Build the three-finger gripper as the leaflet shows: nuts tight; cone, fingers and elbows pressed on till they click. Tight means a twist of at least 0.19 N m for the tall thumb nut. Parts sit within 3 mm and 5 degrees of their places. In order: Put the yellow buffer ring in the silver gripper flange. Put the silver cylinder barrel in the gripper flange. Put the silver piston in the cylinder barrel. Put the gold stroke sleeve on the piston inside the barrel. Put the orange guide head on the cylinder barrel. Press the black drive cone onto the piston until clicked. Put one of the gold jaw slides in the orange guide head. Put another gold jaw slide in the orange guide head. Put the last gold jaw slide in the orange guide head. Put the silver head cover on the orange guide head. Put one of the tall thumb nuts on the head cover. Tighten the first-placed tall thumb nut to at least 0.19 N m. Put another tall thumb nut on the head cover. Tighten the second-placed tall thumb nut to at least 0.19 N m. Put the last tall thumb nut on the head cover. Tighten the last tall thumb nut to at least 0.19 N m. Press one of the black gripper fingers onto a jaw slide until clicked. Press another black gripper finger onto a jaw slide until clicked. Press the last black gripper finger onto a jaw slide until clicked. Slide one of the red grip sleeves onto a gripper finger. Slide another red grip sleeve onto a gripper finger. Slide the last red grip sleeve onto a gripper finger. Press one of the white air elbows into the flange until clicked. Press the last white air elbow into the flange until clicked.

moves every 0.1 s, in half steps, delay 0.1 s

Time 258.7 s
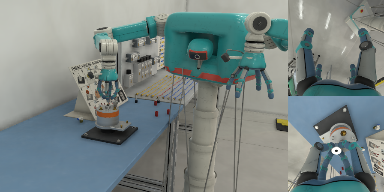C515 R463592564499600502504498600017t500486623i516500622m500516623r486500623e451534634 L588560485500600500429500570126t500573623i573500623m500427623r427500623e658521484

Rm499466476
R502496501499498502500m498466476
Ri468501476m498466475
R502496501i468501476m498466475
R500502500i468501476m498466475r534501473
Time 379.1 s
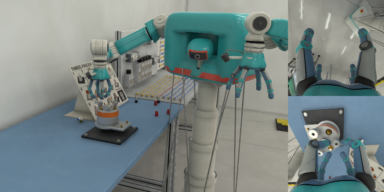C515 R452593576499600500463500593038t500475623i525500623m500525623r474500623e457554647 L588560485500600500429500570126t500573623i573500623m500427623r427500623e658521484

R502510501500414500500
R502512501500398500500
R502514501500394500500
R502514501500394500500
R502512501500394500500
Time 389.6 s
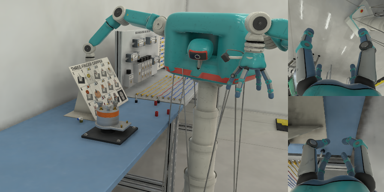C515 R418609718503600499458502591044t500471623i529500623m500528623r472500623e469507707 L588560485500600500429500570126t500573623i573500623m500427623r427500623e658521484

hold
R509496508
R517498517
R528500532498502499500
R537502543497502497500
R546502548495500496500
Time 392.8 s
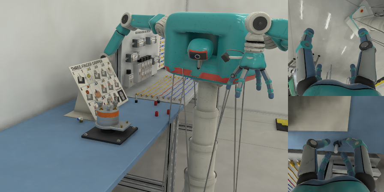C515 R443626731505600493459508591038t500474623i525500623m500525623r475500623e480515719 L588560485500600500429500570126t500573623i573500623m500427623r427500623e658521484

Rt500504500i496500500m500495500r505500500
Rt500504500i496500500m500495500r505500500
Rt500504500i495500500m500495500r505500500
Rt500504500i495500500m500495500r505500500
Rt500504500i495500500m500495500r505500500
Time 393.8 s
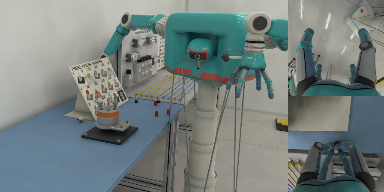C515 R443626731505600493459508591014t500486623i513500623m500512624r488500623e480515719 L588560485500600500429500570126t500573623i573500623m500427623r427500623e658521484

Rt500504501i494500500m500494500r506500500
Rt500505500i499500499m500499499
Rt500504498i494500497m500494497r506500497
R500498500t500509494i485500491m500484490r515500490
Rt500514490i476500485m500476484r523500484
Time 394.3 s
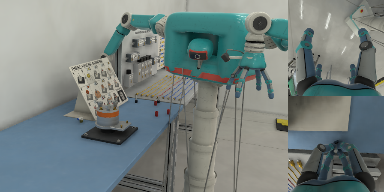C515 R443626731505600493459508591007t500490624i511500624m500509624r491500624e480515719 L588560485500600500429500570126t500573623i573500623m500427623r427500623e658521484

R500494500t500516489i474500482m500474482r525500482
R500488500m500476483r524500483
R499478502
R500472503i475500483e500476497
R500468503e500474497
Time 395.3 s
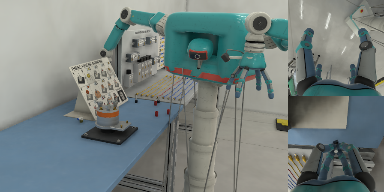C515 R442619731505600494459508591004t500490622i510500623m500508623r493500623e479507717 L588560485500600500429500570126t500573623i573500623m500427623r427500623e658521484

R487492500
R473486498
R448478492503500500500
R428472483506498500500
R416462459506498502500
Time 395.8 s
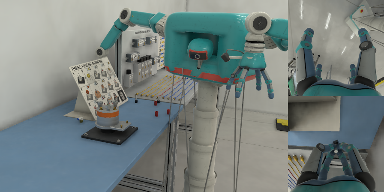C515 R432615729506600495458507591004t500490622i510500623m500507623r493500623e477510716 L588560486500600500429500570126t500573623i573500623m500427623r427500623e658521484

R422454441506500505500
R436436442506500505500
R457418455505500504500
R477398475
R491386489t500515491m501477484
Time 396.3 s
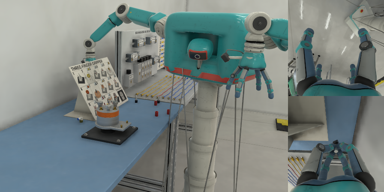C515 R417596717502600499458501591004t500490622i510500623m500507623r493500623e472498708 L588560486500600500429500570126t500573623i573500623m500427623r427500623e658521484

R495382493m501477484e500404445
R495382493502500501500m501477484e519420466
R501382490500498503500i475500482m501477484e533428481
R511386481500494500500m502477484e542432488
R527398457500486500500m502477484e553432493
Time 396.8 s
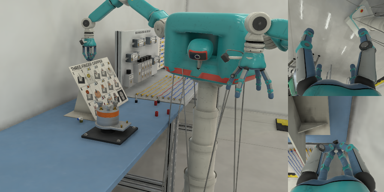C515 R417568715500600500457500590004t500490623i510500623m500507623r493500623e475479699 L588560486500600500429500570126t500573623i573500623m500427623r427500623e658521484

R539416433502478501500m502477484e564436500
R549444416502468501500m502477484e564452508
R553464405500462500500m502477484e555470516
R551482398500458500500m502477484r523500484e544492525
R548492396500456500500m502477484e530502526
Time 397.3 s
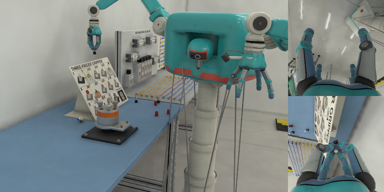C515 R429552694499600501435499576004t500490623i510500623m500507623r493500623e491464700 L588560485500600500429500570126t500573623i573500623m500427623r427500623e658521484

R548496396500456500500i474500482m502478485e515502513
R547500393498454499500m502478485e500510513
R537508392498454499500m502478485e478524513
R527516392498452499500m502478485
R520524391500452500500m502478485
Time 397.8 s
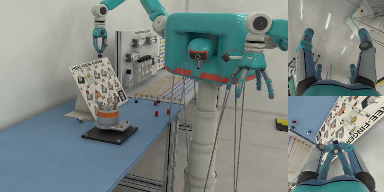C515 R440554665499600501410499543004t500490623i510500623m500507623r493500623e493467704 L588560485500600500429500570126t500573623i573500623m500427623r427500623e658521484

R519526389500452500500t501516490m502478485
R516524392497454500500t501516490m503478485r522500484
R515522397497454500500t501516490m503478485
R515524397500454500500t501516490m503478485e400662472
R515524391500452500500t501516490m503478485e408656444
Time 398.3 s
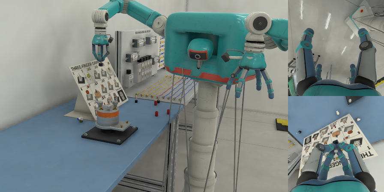C515 R445561636499600501400499500004t500490623i510500623m500507623r493500623e471490704 L588560486500600500429500570126t500573623i573500623m500427623r427500623e658521484

R517524385500452500500t501516490m503478485e421626411
R520526385500452500500t501516490m503478485
R520526388500450500500t501516490i474500481m503478485
R519526389498450499500t501516490m503478485
R518534391498452499500t501516490m503478485
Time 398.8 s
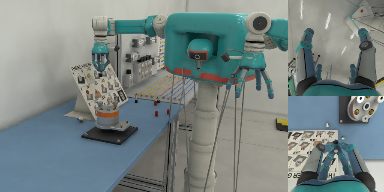C515 R449569606499600501410500456004t500490623i510500623m500507623r493500623e452523680 L588560485500600500429500570126t500573623i573500623m500427623r427500623e658521484

R516544395500456500500t501516490m503478485
R515552400501458498500t501516490m504478485
R513556403503460497500t501516490m504479485
R512556410503464497500t501516490m504479485
R511550423501470498500t501516490m504479485r522499485
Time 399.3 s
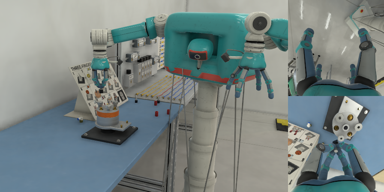C515 R453585576501600504437504422004t500490623i510500623m500507623r493500623e450538646 L588560485500600500429500570126t500573623i573500623m500427623r427500623e658521484

R510538443501476498500t501516490i474499481m504479485r522499485
R504522464500484500500t501516490i474499481m504479486r522499485
R503508484t501516490i474499481m504479486r521499485
R503500497t501516490i473499481m504479486r521499485
Rt501516490i473499481m504479486r521499485
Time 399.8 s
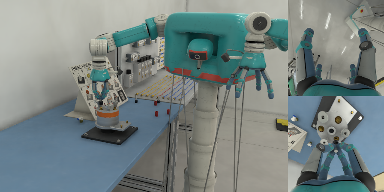C515 R454591567501600505447505415004t500490623i510500623m500507623r493500623e452540637 L588560485500600500429500570126t500573623i573500623m500427623r427500623e658521484

Rt501516490i473499481m504479486r521499485
Rt501516490i473499481m504479486r521499485
R502504501498500499500t501516490i473499480m504479485r521499485
R502514501497500495500t501516490i473499481m504479486r521499486
R502516501t501516490i473499481m504479486r521499486
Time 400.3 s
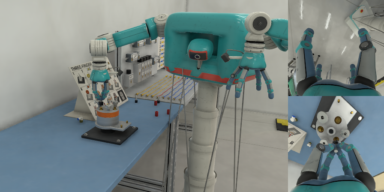C515 R454593567503600503447504415004t500490623i510500623m500507623r493500623e453542637 L588560485500600500429500570126t500573623i573500623m500427623r427500623e658521484

R502510501t501516490i473499481m504479486r521499486
R502506501t501516490i473499480m504479486r521499485
R502506501i477500484m500479485r521500484
hold
hold
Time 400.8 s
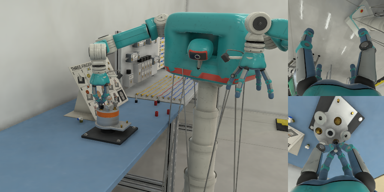C515 R454596567503600503447504415002t500490622i509500623m500505622r494500622e453543638 L588560485500600500429500570126t500573623i573500623m500427623r427500623e658521484

R502496501
hold
hold
R502500501
R502504501
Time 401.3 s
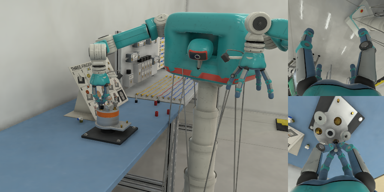C515 R454596567503600503447504415003t500489623i510500624m500506622r494500622e453543638 L588560485500600500429500570126t500573623i573500623m500427623r427500623e658521484

R502506501
R502508501
hold
Ri474499482r521499485
hold
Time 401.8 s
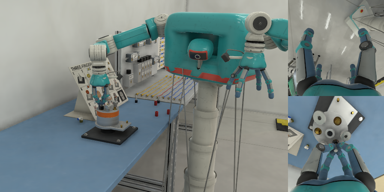C515 R454597567503600503447504415003t500489623i510500624m500506622r494500622e453543637 L588560486500600500429500570126t500573623i573500623m500427623r427500623e658521484

hold
Rt500511494i483499490m500487492r513499492
Rt500502499i497500499m500497499r503500499
Rt500499500i501500500m500501500r499500500
Rt500498500i502500500m500502500r498500500
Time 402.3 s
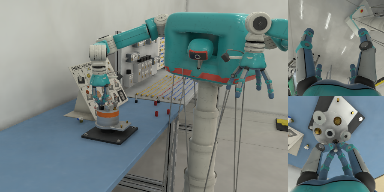C515 R454597567503600503447504415005t500488623i511500624m500507623r493500623e453543637 L588560486500600500429500570126t500573623i573500623m500427623r427500623e658521484

R503506503t500497499i503500499m500503499r497500499
Rt500494499i506500499m500509499r492500499
Rt500492500i508500500m500513500r488500500
Rt500496500i506500500m500511501r490500501
Rm500506501r494500501
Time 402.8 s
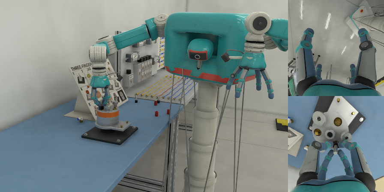C515 R454598567503600503447504415025t500480623i519500623m500518622r482500623e454544638 L588560485500600500429500570126t500573623i573500623m500427623r427500623e658521484

Rr498500501
R500490500
R500480500
R502468501
R500460503
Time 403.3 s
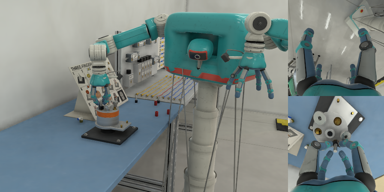C515 R454596567503600503447504415027t500480623i520500623m500520623r480500623e453543637 L588560485500600500429500570126t500573623i573500623m500427623r427500623e658521484

R500458503
R502464501
R500476500
hold
hold
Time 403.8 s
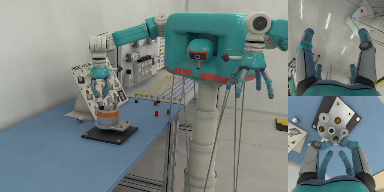C515 R454588567503600503447504415027t500480623i520500623m500520623r480500623e452540638 L588560485500600500429500570126t500573623i573500623m500427623r427500623e658521484

R502496501
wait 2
L500496503
B497501495
B492501486
B487501475
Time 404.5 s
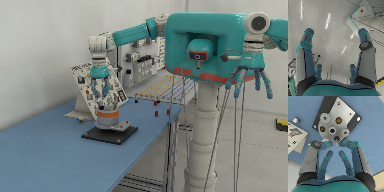C515 R454588569504600503446505416027t500480623i520500623m500520623r480500623e453540639 L586560486500600500430500571126t500573623i573500623m500427623r427500623e658521484

R502496507 B481500466
L502498501 B476499456
B471498446
R502496501 L499498502 B467497434
R502496504 B464496422
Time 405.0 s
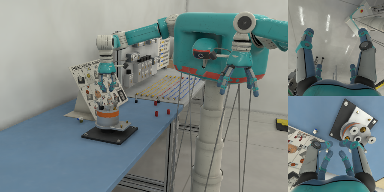C515 R461588599504600502433504426027t500480623i520500623m500520623r480500623e472540669 L578560494500600500443500582126t500573623i573500623m500427623r427500623e647522480

B462495413
B461494404
R502498501 L499498502 B462493398
B463492396
B464491399
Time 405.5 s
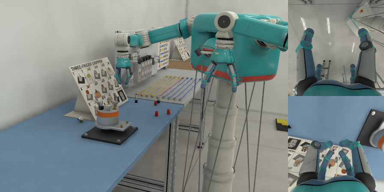C515 R477588636504600501418504442027t500480623i520500623m500520623r480500623e499540698 L568560508500600500462500592126t500573623i573500623m500427623r427500623e634522479

R500496500 B467489404
L501496498 B470487413
B475486422
B480484431
L501498498 B485483443
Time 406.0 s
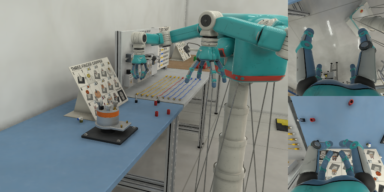C515 R498588668504600500408504462027t500480623i520500623m500520623r480500623e537540726 L558560523500600500483500599126t500573623i573500623m500427623r427500623e614522481

R498498499 B490482456
R498498499 B496481467
B499480475
L498498499 B500479476
R503496497 B502478470
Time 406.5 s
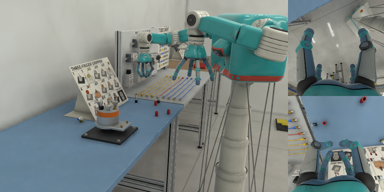C515 R504588682505600500404504474027t500480623i520500623m500520623r480500623e551540735 L546560531500600500496500600126t500573623i573500623m500427623r427500623e596522482

B503477463
B504475460
R499498502 B505474451
L500498500 B506472446
B506470446
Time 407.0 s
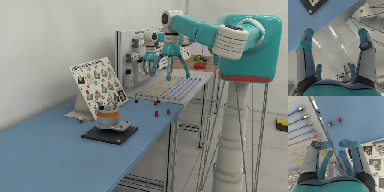C515 R513588704504600499400504494027t500480623i520500623m500520623r480500623e567540745 L524560547500600500516500599126t500573623i573500623m500427623r427500623e568521488

B507467443
L502496501 B507465443
B507463444
B506460447
B506457452
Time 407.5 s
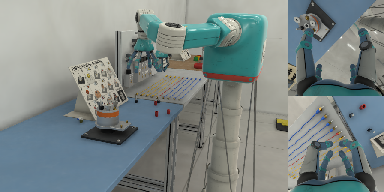C515 R532588731504600498403504522027t500480623i520500623m500520623r480500623e595540755 L498560578500600500543500590126t500573623i573500623m500427623r427500623e524522508

B506455460
B506452467
B506450477
L503496497 B507449486
B507448488
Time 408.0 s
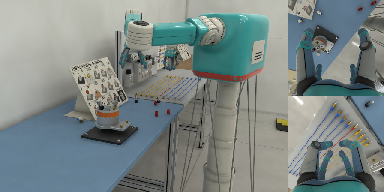C515 R549588745503600497409504541027t500480623i520500623m500520623r480500623e619540756 L486560602500600500560500580126t500573623i573500623m500427623r427500623e494522532

B506447502
R497498500 L500498500
hold
hold
hold
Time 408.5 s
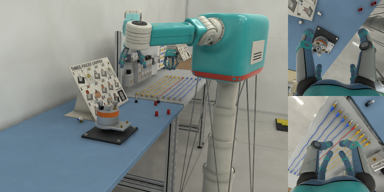C515 R548588744503600497408504539027t500480623i520500623m500520623r480500623e617540757 L487560600500600500559500581126t500573623i573500623m500427623r427500623e496521530

hold
hold
hold
hold
hold
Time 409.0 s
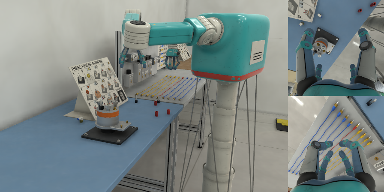C515 R549588745503600497409504541027t500480623i520500623m500520623r480500623e619540757 L487560602500600500560500580126t500573623i573500623m500427623r427500623e494521532

B500500500
L501500498
R509494502e503504503 L507504498e500508500
R494494492e492510501 L505512491500498500500e505510491
R490498496500498500500e490514502 L498524493e505516491
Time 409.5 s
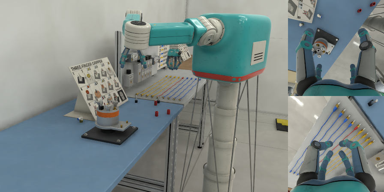C515 R551588745503600497409504541027t500480623i520500623m500520623r480500623e620540756 L487561602500600500560500580126t500573623i573500623m500427623r427500623e494522532

R498494499e495514503 L501526496e501524498
R510492501e500518506 L506528500e497534503
R507494501500502500500e500520506 L503534503e495540506
R502498501e498522506 L496538505500502500500e496542505
R502498501e498522506 L497538503e497540503
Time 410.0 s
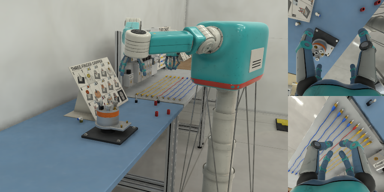C515 R549588745503600497409504541027t500480623i520500623m500520623r480500623e618544758 L487570602500600500559500581126t500573623i573500623m500427623r427500623e495529531

Re496522505 L503536500e499538502
Re496520505 L504532498e500536500
Re496518502 L501530498e500534500
R500498500e496516502 L500526500e500528500
Re496512502 L501520498e500522500
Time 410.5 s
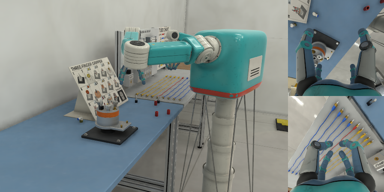C515 R549588745503600497409504541027t500480623i520500623m500520623r480500623e617550759 L486580602500600500560500580126t500573623i573500623m500427623r427500623e494540531

R503500500e497512503 L503514497e500516500
L501506498
hold
hold
hold
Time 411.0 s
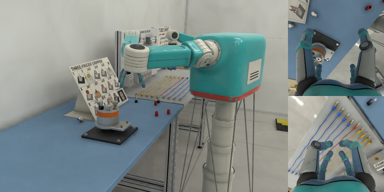C515 R549588745503600497409504541027t500480623i520500623m500520623r480500623e616552760 L486583602500600500560500580126t500573623i573500623m500427623r427500623e494543531

hold
R513492498e513486506 L502496513t500497500i497500500m500503500r503500500
R528484498e528470514 L504492530t500488500i488500500m500512500r512500500e482502530
R552472500502500501500e553454522 L505490555t500488500i488500500m500512500r512500500e470502553
R577466500503500503500e575456523 L506490579t500490500i489500500m500511500r511500500e459502581
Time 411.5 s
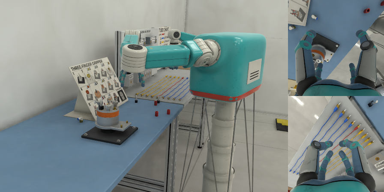C515 R553586745503600497409504541027t500480623i520500623m500520623r480500623e619549761 L487583606500600500560500580116t500565624i565500624m500435624r435500624e492544534

R601464500 L507496602t500494500i489500500m500511500r511500500e456498600
R618468498502500501500 L508504616t500495500i489500500m500511500r511500500e460500616
R625474499502500501500 L509514621t500495500i489500500m500511500r511500500e469500621
R626482498502500501500 L509522621t500494500i489500500m500511500r511500500e481510623
R613490497502500501500 L509528618t500493500i489500500m500511500r511500500e492518617
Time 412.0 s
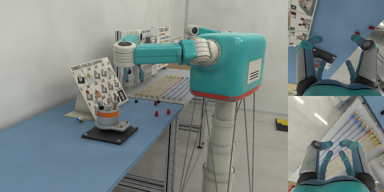C515 R584579745501600500409500541027t500480623i520500623m500520623r480500623e653537765 L488586639500600499559500581087t500553624i547500624m500453624r453500624e481544568

R598498497 L510536617t500492500i489500500m500511500r511500500e503526616
R568502498 L508542616502500501500t500491500i488500500m500512500r512500500
R541500498500500500500 L508546613t500491500i489500500m500511500r511500500
R518500500 L507552612t500489500i494500500m500506500r506500500
L507556609t500488499i495500499m500505499r505500499
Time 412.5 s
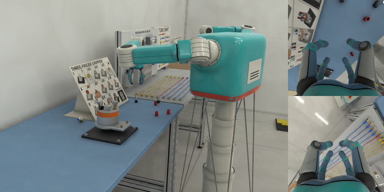C515 R600579745500600501409499541027t500480623i520500623m500520623r480500623e670528759 L489597667500600499559501581060t500541624i532500624m500468624r468500624e483550593

R501496498 L506560606t500497499i494500498m500506498r506500498
L507564599t500490497i482500494m500518494r517500494
L508562586t500498500i498500500m500502500r502500500
L505558571t500490498i491500497m500509497r509500497
L504542548t500500502i509500503m500491503r492500503
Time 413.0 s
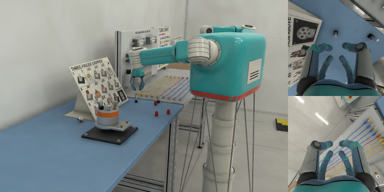C515 R600579745500600501409500541027t500480623i520500623m500520623r480500623e671528759 L491615695500600499559501581037t500529622i522500621m500478621r478500621e500556624

L502526528t500501501
L501510511
Lt500501500
L501496498500500500500i501500500m500499500
hold
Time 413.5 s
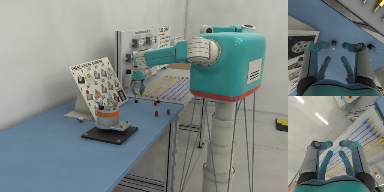C515 R600579745500600501409500541027t500480623i520500623m500520623r480500623e671528759 L491619698499600500559500580045t500529623i529500623m500471623r472500623e504557628

hold
hold
hold
hold
L501494498
